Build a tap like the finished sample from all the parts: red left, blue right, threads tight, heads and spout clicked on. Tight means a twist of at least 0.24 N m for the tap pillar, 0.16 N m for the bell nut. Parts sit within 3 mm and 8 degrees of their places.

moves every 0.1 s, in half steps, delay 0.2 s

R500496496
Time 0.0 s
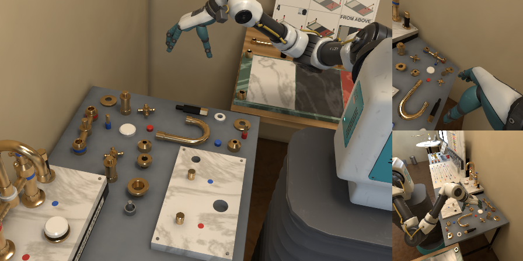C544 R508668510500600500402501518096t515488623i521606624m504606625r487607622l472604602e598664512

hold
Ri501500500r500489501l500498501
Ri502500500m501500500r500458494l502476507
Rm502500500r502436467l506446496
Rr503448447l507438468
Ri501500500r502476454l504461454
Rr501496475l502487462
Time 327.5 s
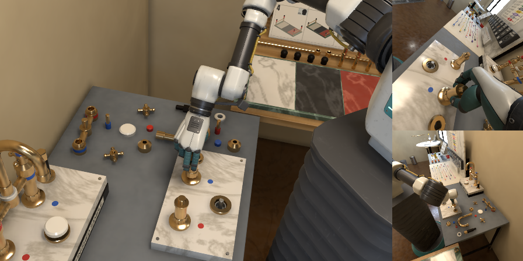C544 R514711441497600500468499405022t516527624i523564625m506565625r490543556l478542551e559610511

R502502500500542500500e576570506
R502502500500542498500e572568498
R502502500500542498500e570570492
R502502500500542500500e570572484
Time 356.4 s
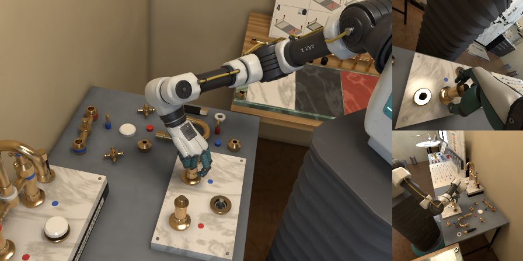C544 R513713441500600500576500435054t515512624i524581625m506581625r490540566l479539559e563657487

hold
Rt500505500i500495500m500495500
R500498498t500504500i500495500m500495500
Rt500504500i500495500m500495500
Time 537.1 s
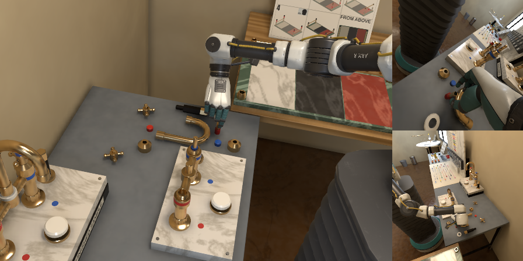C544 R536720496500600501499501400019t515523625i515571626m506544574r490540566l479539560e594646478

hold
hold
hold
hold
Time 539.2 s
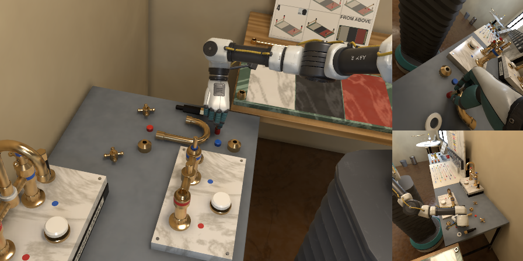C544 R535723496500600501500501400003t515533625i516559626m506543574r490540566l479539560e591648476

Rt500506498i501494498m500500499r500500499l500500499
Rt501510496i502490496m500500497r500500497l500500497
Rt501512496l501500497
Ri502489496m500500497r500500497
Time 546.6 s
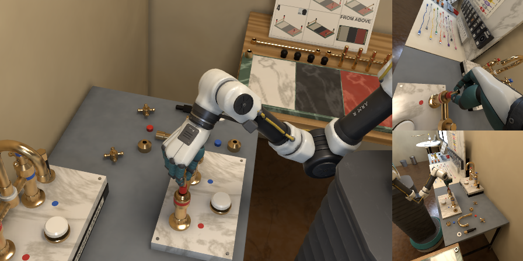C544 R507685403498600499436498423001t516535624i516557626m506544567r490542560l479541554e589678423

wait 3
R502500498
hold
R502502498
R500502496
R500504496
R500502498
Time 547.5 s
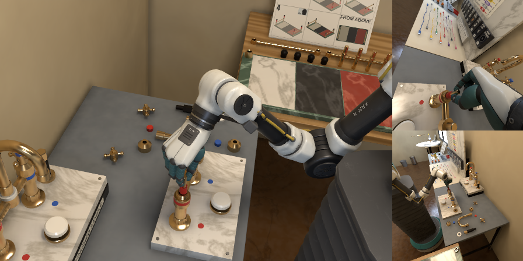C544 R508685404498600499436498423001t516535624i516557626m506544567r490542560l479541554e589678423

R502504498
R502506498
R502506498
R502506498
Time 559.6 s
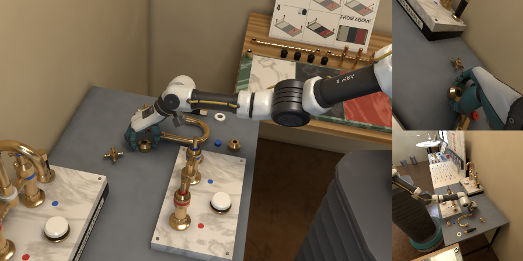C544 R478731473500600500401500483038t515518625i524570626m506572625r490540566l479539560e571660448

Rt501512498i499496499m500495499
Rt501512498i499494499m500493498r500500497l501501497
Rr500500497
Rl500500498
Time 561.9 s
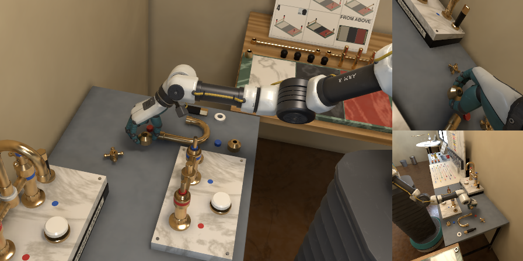C544 R479721473500600501403501476034t515521625i524569626m506570625r490542556l478542551e576661452

R522442474500462498500i499492498
R524442474500462500500
R524446474500464500500m500491497
R524450472498464500500
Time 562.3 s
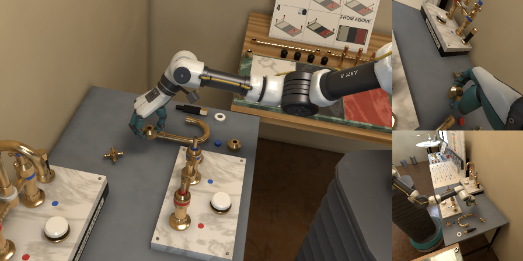C544 R483712469501600500410501456034t515521624i524569625m506570625r490543556l478542551e579659457

R524450470498464500500
R524448468498464500500
R526450470500464498500
R526450470500464498500
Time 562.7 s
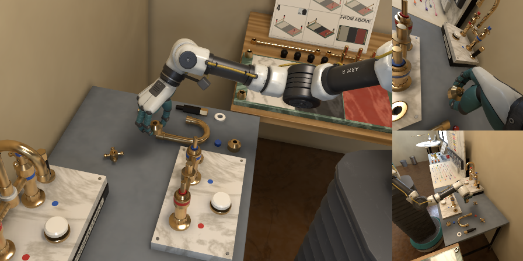C544 R487701463500600501426501433034t515521624i524569625m506570625r490543556l478542551e580657461

R524452470500464500500
R522452470498464500500
R526454468498464500500
R532458466498464498500
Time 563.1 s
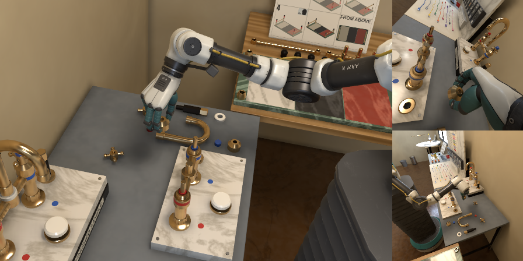C544 R492693458500600501442501418034t515521624i524569625m506570625r490543556l478542551e580654464

R538466464500464498500
R542472464500464500500
R550480462500464500500
R556486460500464500500
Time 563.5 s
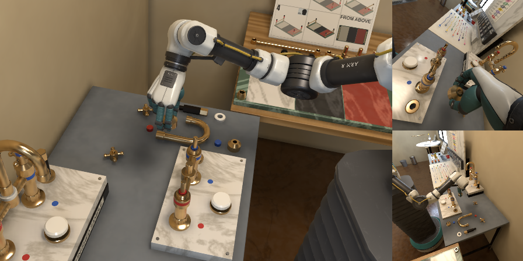C544 R498684451500600501467501406034t515521624i524569625m506570625r490543556l478542551e579653465

R558496462500468498500
R556504466500474498500
R544504474498482498500
R530500484498490500500t500515497i500494499
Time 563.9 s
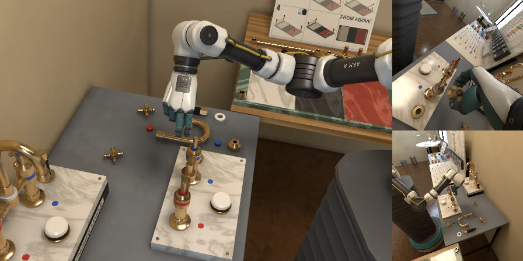C544 R508682444500600501491501400034t515521624i524569625m506570625r490543556l478542551e583653467

R514498492t500512498i500495499m500493498
hold
R500496496500500498500
Ri499496499
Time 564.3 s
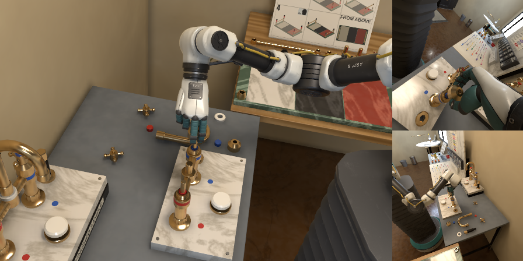C544 R514683441500600500499500400034t515521624i524569625m506570625r490543556l478542551e587654469

hold
hold
hold
hold
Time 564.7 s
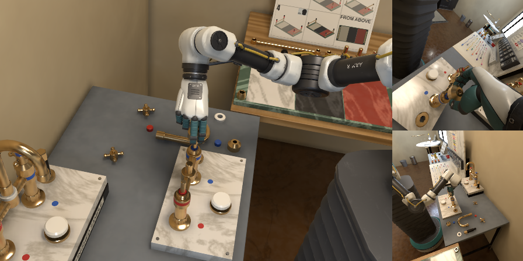C544 R514683441501600500499500400034t515521624i524569625m506570625r490543556l478542551e587654468

hold
R500498498
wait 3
R502498498500500502500
R502502498
R502506498500500504500
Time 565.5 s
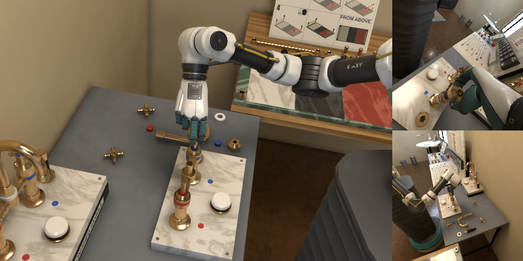C544 R514683441501600500499500400034t515521624i524569625m506570625r490543556l478542551e587654468

R502512498500500504500
R502514500498500506500
R502514500
R502510500500500504500
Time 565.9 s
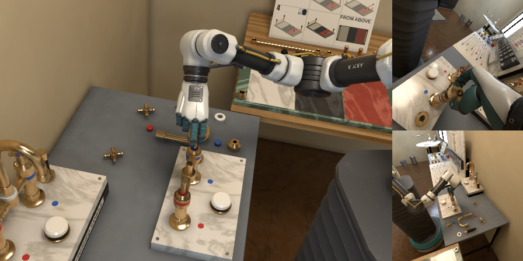C544 R514685441499600500499500400034t515521624i524569625m506570625r490543556l478542551e588654468

R502504498
R502500496500500502500
hold
hold
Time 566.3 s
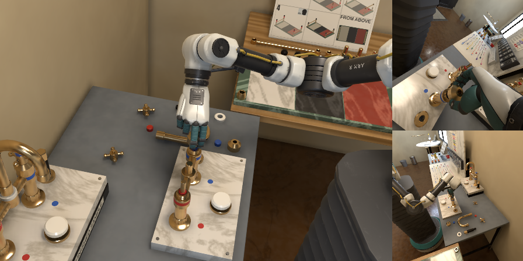C544 R514688441496600500499499400034t515521624i524569625m506570625r490543556l478542551e590655469

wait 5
R502498498
R502502498
R502502496
R502502496
R502502498
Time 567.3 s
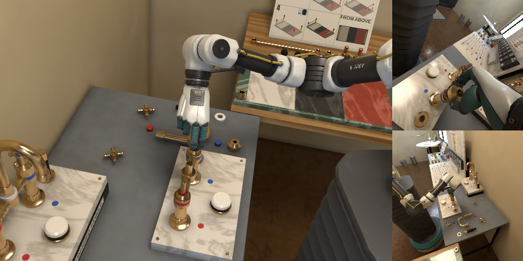C544 R514688441496600499499499400034t515521624i524569625m506570625r490543556l478542551e590655469

R500504498
R500504498
R500506498
R500506498
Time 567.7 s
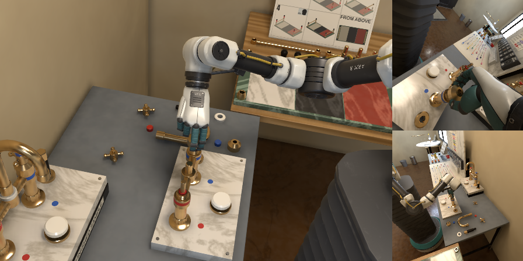C544 R514690441496600499499499400034t515521624i524569625m506570625r490543556l478542551e590655469

R500506498
R502504498
hold
Rt500512498m500492497
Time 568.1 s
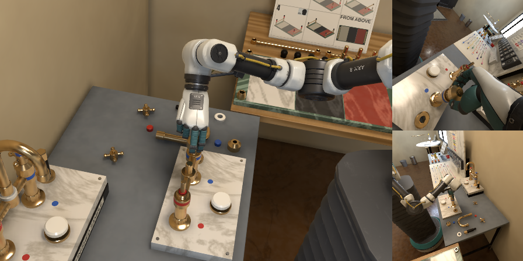C544 R514691441496600499499499400034t515521624i524569625m506570625r490543556l478542551e590656468

hold
hold
hold
R502500498
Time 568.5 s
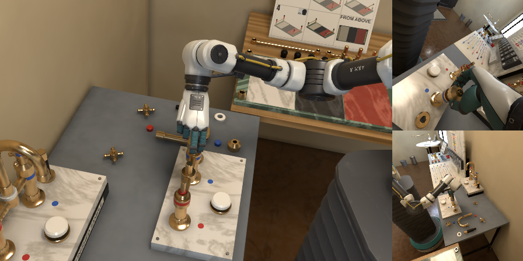C544 R514692441496600499499499400034t515520624i524569625m506570625r490543556l478542551e591657468

R502502498
R502504498
R500502498
R500502498
R500502498
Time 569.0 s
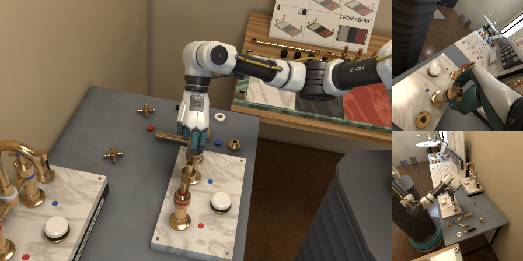C544 R515692441496600499499499400034t515520624i524569625m506570625r490543556l478542551e591657467

R500502498
R502502498
R502500498
R502500498
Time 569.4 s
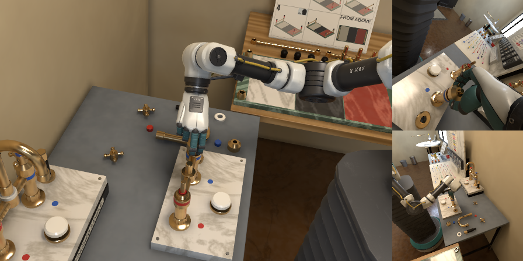C544 R514694441496600499499499400034t515520624i524569625m506570625r490543556l478542551e591657467

hold
hold
hold
hold
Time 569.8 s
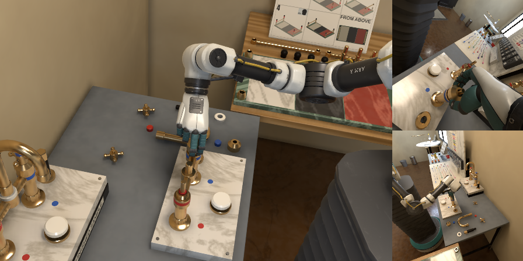C544 R514694441496600499499499400034t515521624i524569625m506570625r490543556l478542551e591658467

hold
R502498498
R500500498
R500502498
R500502498
Rt500513498i499495499
R500502498t500515497i499494499m500491497
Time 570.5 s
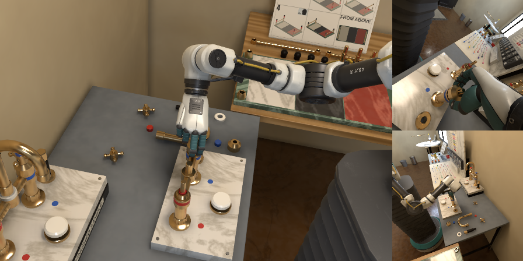C544 R514695441496600499499499400034t515521624i524569625m506570625r490543556l478542551e591658466

Rt501517497
Rt501518496i499493498m500490496
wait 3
R502502498500508500500
R502502498500516500500
R500502498500528500500
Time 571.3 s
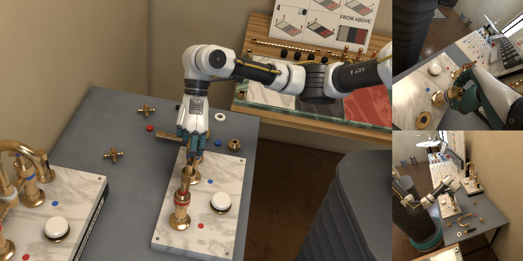C544 R514695441496600499499499400033t515521624i524569625m506570624r490543556l478542551e591658466

R500502498500536500500
R500500500500540500500
R500500500500542500500
R500502500500542500500
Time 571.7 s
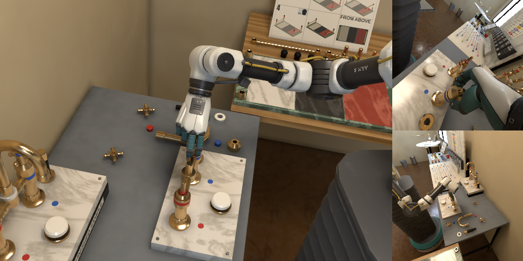C544 R514695441496600500483499401033t515521624i524569625m506570624r490543556l478542551e595657469

R500502500500542500500
R500500500500542500500
R500500500500542500500
R500500500500540500500
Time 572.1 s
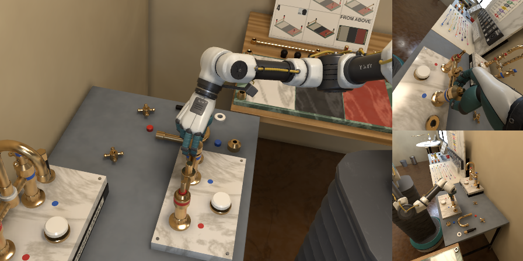C544 R514695440496600501453499412033t515521624i524569625m506571624r490543556l478542551e602654474

R500498500500540500500
R500498498502542500500
R500500498502542500500
R500500498500542500500
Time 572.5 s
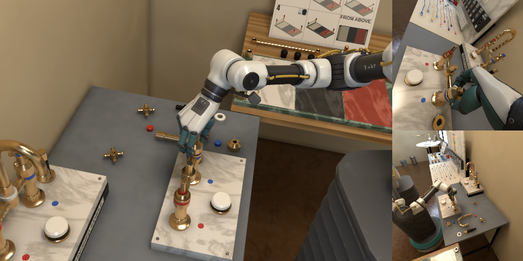C544 R514695440497600502431499428033t515521624i524569625m506571624r490543556l478542551e608653475

R500500498500542502500t502515497i498494499m500490497
R500500498502540500500t502516497i498493499m500489497
R500498498502540500500
R500500498500540500500
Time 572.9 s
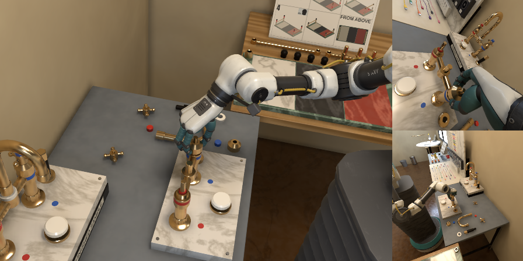C544 R514695440497600503413499450034t515521624i524569625m506571624r490543556l478542551e612658471

R500500496500540500500i499492498
R500500498502540500500t500515497i499493499m500490497
R500500498502542500500t501516496i499492498
R500500498500542498500
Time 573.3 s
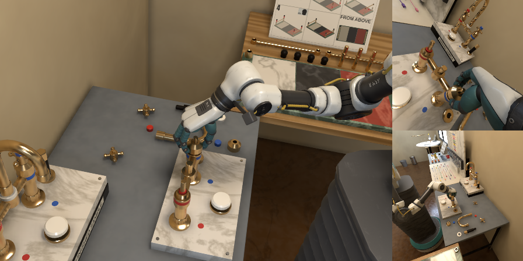C544 R514695440498600504403499475034t515521624i523569625m506570625r490543556l478542551e614666462

R500500498500540498500
R500500498502540500500
R500500498502540500500
R500500498502540498500
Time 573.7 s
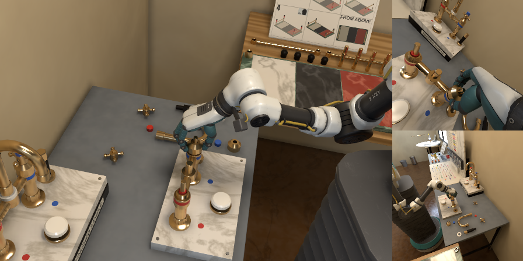C544 R514695440499600504400499503034t515521624i524569625m506571625r490543556l478542551e613674449

R500500498500540498500
R500500498500542500500
R500500498502540500500
R500500498502540500500
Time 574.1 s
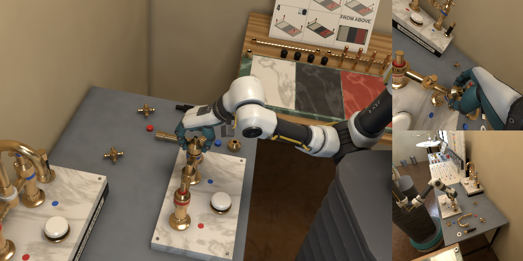C544 R514695440501600504404499527034t515521624i524569625m506571625r490543556l478542551e610679435

R500500500500540498500
R500500500500540498500
R500500500502540500500
R500500500502542500500
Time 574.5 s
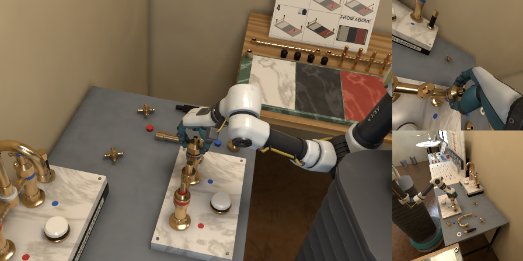C544 R513695440502600504417499556034t515521624i524569625m506570625r490543556l478542551e606681423

R500500500500540500500
R500500500500540500500
R502500500500540498500
R502500500500542498500
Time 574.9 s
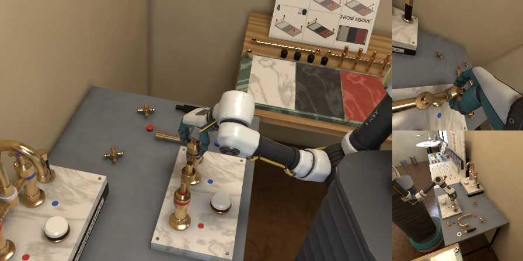C544 R513695440503600504433499574034t516521624i524569625m506570625r490543556l478542551e601681415

R500500500500540500500
R500500498502540500500
R502500498502540500500
R502500498500540498500
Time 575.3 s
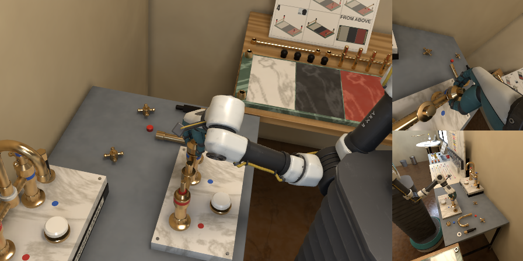C544 R513695441504600502456499590034t516521624i523569625m506570625r490543556l478542551e595680411

R502500500500540498500
R500498498500534500500t500517497i499494499
R502498498500524500500
R502498498500512500500
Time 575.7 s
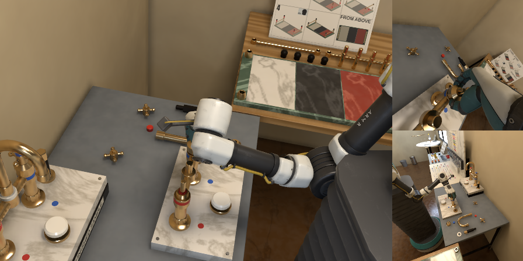C544 R513695441505600502485499599034t515521624i523569625m506570625r490543556l478542551e589678409

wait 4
Rt500509498i500497499m500495498
R502496498t499500500i500499500m500499500
R504494498498490504500t500498500i500502500m500502500
R506494498496476508500t500496500i500504500m500504500
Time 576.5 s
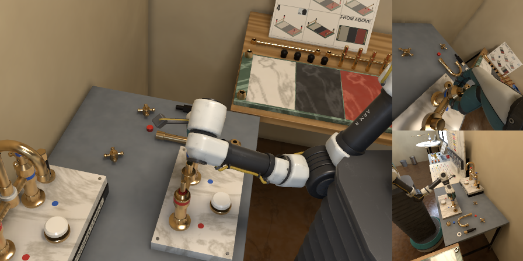C544 R513695441505600502493499600034t515521624i524569625m506570625r490543556l478542551e587677408

R506494496496460508500t500492500i500511500m500509500r500499502l500499501
R502494496498446504500t500492500i500511500r500498504l501497503
R500496498498424502500t500496500i500507500r500499503l500498505
R500496500500404500500i500501500r500499506
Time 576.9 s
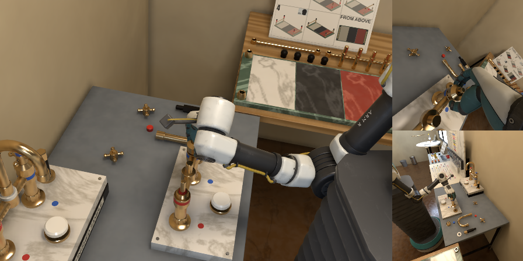C544 R514695440501600500479500598043t515517624i524574625m507575625r490543556l478541551e591679409

R500496500500394502500l500500502
R500496498500390502500r500499505l500501503
R502496498500390500500r500500502
R502496498498392500500r500500502
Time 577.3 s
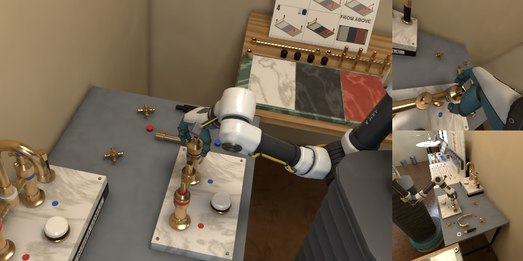C544 R514695441501600500427501569053t515513624i524580626m506580625r490541563l478539556e603681420

R502496496498392500500l501500501
R500496496498392500500
R500496496496398500500
R500496498496404500500l500499501
